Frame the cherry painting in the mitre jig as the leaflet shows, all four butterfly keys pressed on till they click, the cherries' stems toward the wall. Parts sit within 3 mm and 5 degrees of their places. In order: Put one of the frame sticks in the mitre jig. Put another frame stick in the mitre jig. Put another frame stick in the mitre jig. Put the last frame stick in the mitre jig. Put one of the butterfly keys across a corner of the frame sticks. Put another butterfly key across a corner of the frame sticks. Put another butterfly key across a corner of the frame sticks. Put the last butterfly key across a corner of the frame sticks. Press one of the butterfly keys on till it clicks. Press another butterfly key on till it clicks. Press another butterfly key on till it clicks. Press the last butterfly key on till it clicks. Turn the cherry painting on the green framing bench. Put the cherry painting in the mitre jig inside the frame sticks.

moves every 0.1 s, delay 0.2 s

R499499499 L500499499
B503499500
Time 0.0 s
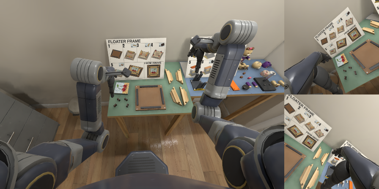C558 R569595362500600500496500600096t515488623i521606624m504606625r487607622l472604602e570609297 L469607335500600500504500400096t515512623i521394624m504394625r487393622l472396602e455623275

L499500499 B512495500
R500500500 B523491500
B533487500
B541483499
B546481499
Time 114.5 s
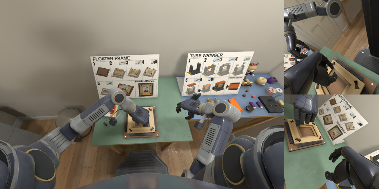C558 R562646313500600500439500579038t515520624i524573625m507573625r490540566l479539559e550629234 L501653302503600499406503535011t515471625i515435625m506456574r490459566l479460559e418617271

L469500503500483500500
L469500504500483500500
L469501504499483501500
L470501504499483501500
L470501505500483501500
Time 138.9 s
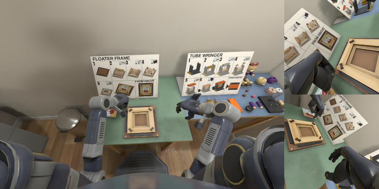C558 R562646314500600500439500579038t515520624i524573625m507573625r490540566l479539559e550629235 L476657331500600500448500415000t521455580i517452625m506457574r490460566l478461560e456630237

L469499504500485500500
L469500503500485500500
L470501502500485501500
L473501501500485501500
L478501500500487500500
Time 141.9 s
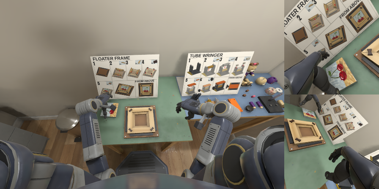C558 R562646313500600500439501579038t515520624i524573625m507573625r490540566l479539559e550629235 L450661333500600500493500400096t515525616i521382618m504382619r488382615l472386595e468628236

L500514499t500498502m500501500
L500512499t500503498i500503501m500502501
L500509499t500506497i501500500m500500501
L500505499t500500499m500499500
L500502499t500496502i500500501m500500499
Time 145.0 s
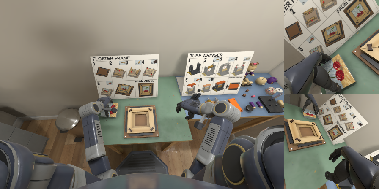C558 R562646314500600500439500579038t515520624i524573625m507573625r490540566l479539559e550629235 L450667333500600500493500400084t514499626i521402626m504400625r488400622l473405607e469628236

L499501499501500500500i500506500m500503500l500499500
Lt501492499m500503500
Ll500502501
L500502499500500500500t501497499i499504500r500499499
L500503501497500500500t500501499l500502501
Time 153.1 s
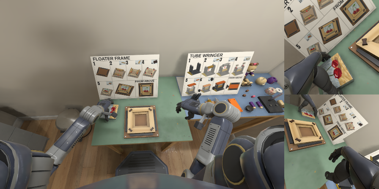C558 R562646314500600500439501579038t515520624i524573625m507573625r490540566l479539559e550629235 L450672330500600501491501400096t515514621i521389621m504388622r488387618l472393601e410618234

Lt500500499i500501500m500501500l500503502
Lt500493502i500501500r500502501
Lt500487504i500501501m500501501r500502501
Lt500485504i499506502m500503501
Lt500487503m500504501r500502501
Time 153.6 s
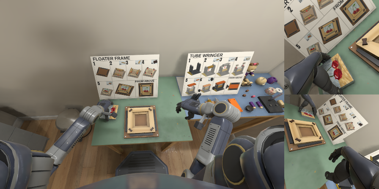C558 R562646314500600500439501579038t515520624i524573625m507573625r490540566l479539559e550629235 L450672330500600501491501400096t515512622i521396624m504397625r488398621l472401605e410618234

Li500508502m500505500
hold
Lt499487503r500501500
Li500506502
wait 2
L500499499
L500497499
L500494499
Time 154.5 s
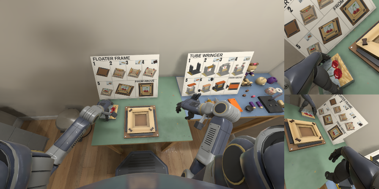C558 R562646314500600500439501579038t515520624i524573625m507573625r490540566l479539559e550629235 L450672330500600501491501400096t515511623i521395624m504397625r487397621l472402605e410618234

L500492499
hold
hold
hold
hold
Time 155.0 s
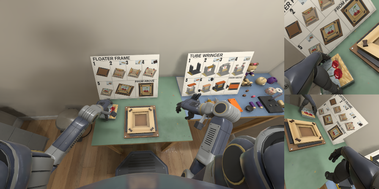C558 R562646314500600500439501579038t515520624i524573625m507573625r490540566l479539559e550629234 L450670330500600501491501400096t515511623i521395625m504397625r487397621l472402605e409617234

hold
hold
hold
hold
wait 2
L500502499t499490502m500504501r501502501
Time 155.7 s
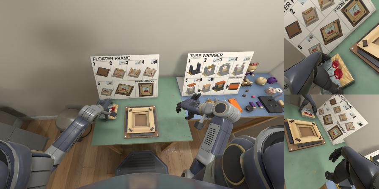C558 R562646313500600500439501579038t515520624i524573625m507573625r490540566l479539559e550629234 L450670330500600501491501400096t515511623i521395625m504397625r487397621l472402605e409617234

L501505499t500492502i499505502
L501506499500503500500m500503501
L500504499500506500500t500493501i500505501m500503500r500501500
L500502499500510500500t500492502i500503501m500502500r499499500
L500502498500513500500m500501500r499500500
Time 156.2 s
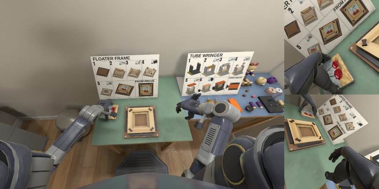C558 R562646314500600500439501579038t515520624i524573625m507573625r490540566l479539559e550629235 L450671330500600501489501401096t514512623i521396625m504398626r488398622l472402606e409617235

L499501498500516500500
L499501498500518500500
L500501498501519500500
L500501498501519500500
L500501498500519500500t498492502i501503501
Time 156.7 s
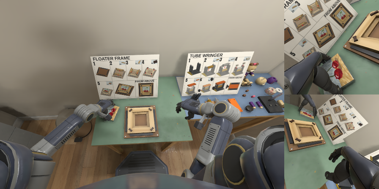C558 R562647314500600500439501579038t515520624i524573625m507573625r490540566l479539559e550629235 L450671330500600501465501406096t515512623i520395625m504398626r487398622l472402606e397608241

L500501498500519500500
L500501499500519500500
L500501498500519500500
L499501499500518500500
L499501500500518500500
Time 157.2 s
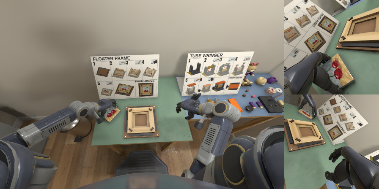C558 R562646314500600500439501579038t515520624i524573625m507573625r490540566l479539559e550629235 L450671329501600501434501425096t515512623i521395625m504398626r487398622l472402606e385590256

L501501499500519500500e503501508
L501501498500519500500
L501501498500519500500
L501501498500519500500
L501501499500519500500e506506509
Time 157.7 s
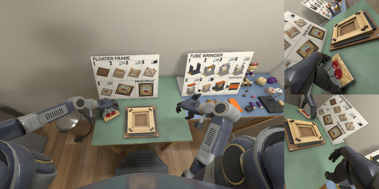C558 R562647313500600500439501579038t515520624i524573625m507573625r490540566l479539559e550629234 L450671329501600501413501451096t515512623i521395625m504398626r487398622l472402606e385584264

L501500499500519500500
L501500498500517500500
L501501498500515500500
L500501499500512500500
L501500499500509500500
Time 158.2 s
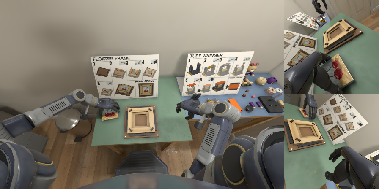C558 R562647313500600500439501579038t515520624i524573625m507573625r490540566l479539559e550629234 L451671328501600500402501483096t514512623i521395625m504398626r487398622l472402606e388588268

L500500499500505500500
hold
Lt500492502
hold
Lt500494502i500502501m500501500
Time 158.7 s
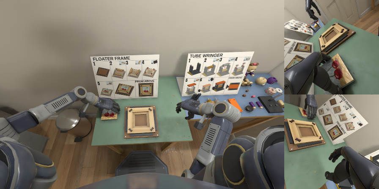C558 R562647313500600500439501579038t515520624i524573625m507573625r490540566l479539559e550629234 L451671328501600500400501496096t514512623i521395625m504397626r487398622l472402606e389588270

Lt500498500i500501500
Lt500501500i500499500m500499500r500499500
Lt500502499i500498499m500498500r500498500l500498499
Lt500503499i500496499m500496500r500496500l500497498
L501500499t500504499i500496498m500495499r500495499l500496498
Lt500505498i500496498m500495498r500495498l500494496
Lt500502499i500498499r500496498
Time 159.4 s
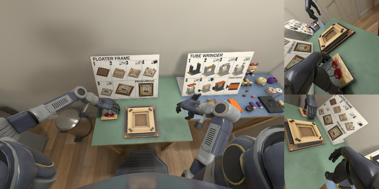C558 R562647313500600500439501579038t515520624i524573625m507573625r490540566l479539559e550629234 L451672328501600500400501496096t515515622i521392623m504394626r487394622l473401605e389588270

Lt500501499
Lt500499500m500499499l499496498
Li500501500
hold
Lt501499500l500496498
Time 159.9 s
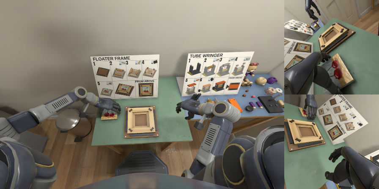C558 R562647313500600500439501579038t515520624i524573625m507573625r490540566l479539559e550629234 L451672328501600500400501496096t515518621i521390622m504390623r487390620l473396603e389588270

Ll500497498
hold
L500501499501500498500
L499503499501499497500
hold
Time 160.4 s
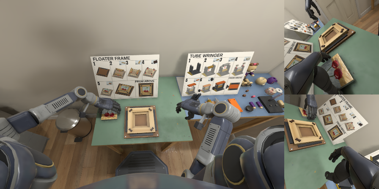C558 R562647313500600500439501579038t515520624i524573625m507573625r490540566l479539559e550629234 L451672328502600500400502496096t515516621i521391622m504390623r487390620l472392600e389588270

hold
hold
Lt500492503i500507503m500508502r500509502l500509506
Lt500489503i500511503m500511502r500513502l500511506
Lt500490503m500511502
L500500499t500504499i500496499m500507501r501500500
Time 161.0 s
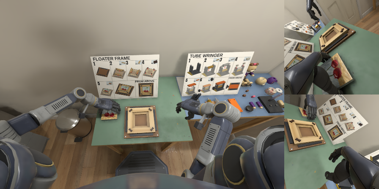C558 R562647313500600500439501579038t515520624i524573625m507573625r490540566l479539559e550629234 L450673328504600501400504495096t516513622i521394623m504394624r487394621l472396603e390590269

Lt499498501i500497500m500503500r501501500e499498503
Lt499492503i500500501
Lt500490503i500504502r500501500
Lr500501500
Lt500492502
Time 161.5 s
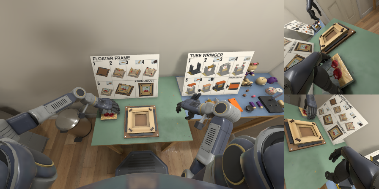C558 R562646313500600500439501579038t515520624i524573625m507573625r490540566l479539559e550629234 L450672328504600501400504495096t515514622i521394624m504398625r488399621l472403606e389589269

L501499499m500503501
L501496499
L501493500
L501489500500499500500
L500489500
hold
